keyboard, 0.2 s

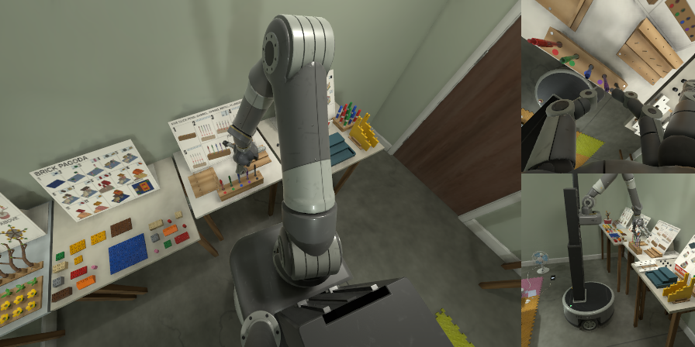R -69 801 541, -1 99 11, 47 -10 88, 11, tips 0 -18 176, 30 123 159, 0 16 178, -30 124 157. Base. Head -20 58. Camera 1759, 0 85 53, 100 0 0

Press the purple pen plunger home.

-
